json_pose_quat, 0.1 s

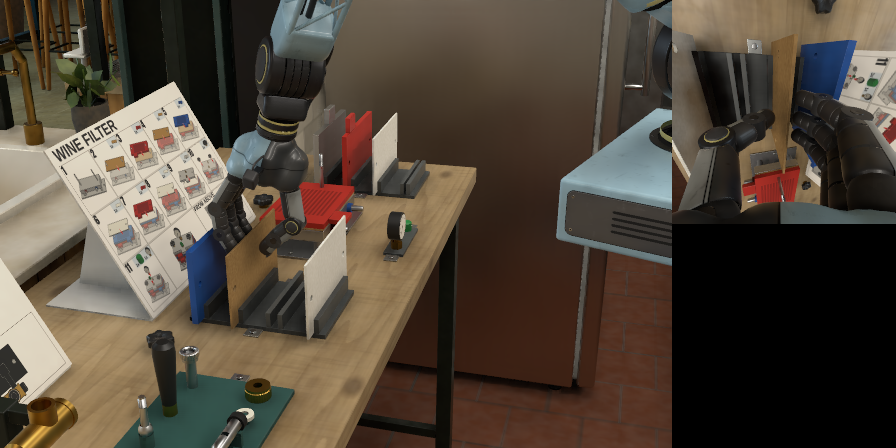R 654 240 118, 25 8 -97, 92 31 26, 23, tips 0 -24 176, 30 22 178, 0 22 178, -30 22 178. Camera -209 1205 684, 54 -74 -39, -81 -58 -2
{"arm": {"position": [0.654, 0.240, 0.118], "rotation": [0.080, 0.580, 0.804, 0.105], "gripper": 0.023, "thumb": [0.000, -0.024, 0.176], "index": [0.030, 0.022, 0.178], "middle": [0.000, 0.022, 0.178], "ring": [-0.030, 0.022, 0.178]}}

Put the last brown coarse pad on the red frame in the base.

{"arm": {"position": [0.654, 0.240, 0.117], "rotation": [0.080, 0.580, 0.804, 0.106], "ring": [-0.030, 0.023, 0.178]}}
